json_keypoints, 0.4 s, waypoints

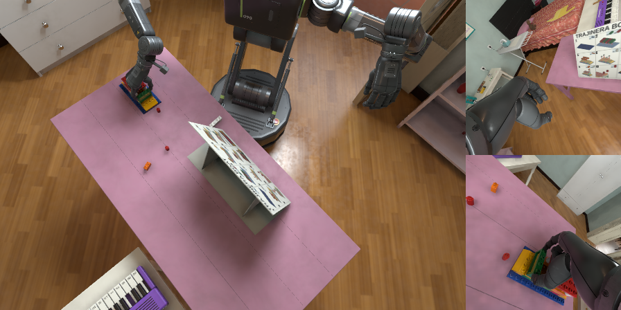R 437 -379 76, 1 1 -100, 87 -49 0, 39, tips 16 10 124, 16 82 125, 6 45 63, -10 43 56, -22 42 51. L 390 429 408, 0 -1 -100, -97 -25 0, 26, tips 15 -26 124, 21 -67 126, 4 -67 125, -12 -68 122, -28 -70 109. Base. Camera 1014 186 1223, -35 -9 -93, -32 95 3
{"right": {"points": [436.2, -379.8, 196.1, 411.3, -364.8, 76.0, 462.4, -393.5, 76.2], "thumb": [15.7, 9.7, 124.3], "index": [15.7, 81.8, 125.2], "middle": [6.3, 44.9, 62.8], "ring": [-9.9, 43.3, 55.8], "little": [-21.7, 41.8, 50.6]}, "left": {"points": [389.8, 429.2, 528.2, 367.6, 422.8, 408.2, 412.0, 434.3, 408.2], "thumb": [15.1, -26.3, 124.4], "index": [20.9, -67.0, 125.6], "middle": [4.1, -67.3, 124.9], "ring": [-12.4, -68.3, 121.6], "little": [-27.6, -70.2, 109.1]}, "base": [0.0, 0.0, 0.000]}

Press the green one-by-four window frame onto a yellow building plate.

{"right": {"points": [435.4, -379.6, 189.4, 417.1, -368.1, 69.4, 454.8, -389.7, 69.5], "thumb": [17.3, 38.7, 119.3], "index": [17.6, 52.9, 119.2], "middle": [6.3, 44.7, 63.2], "ring": [-9.9, 42.7, 55.9], "little": [-21.4, 41.8, 50.6]}, "left": {"points": [389.7, 429.2, 528.2, 367.4, 422.9, 408.3, 411.9, 434.3, 408.2], "thumb": [15.1, -26.4, 124.4], "index": [20.9, -67.1, 125.6], "middle": [4.1, -66.8, 125.4], "ring": [-12.5, -69.0, 121.7], "little": [-27.5, -70.0, 109.1]}, "base": [0.0, 0.1, 0.000]}
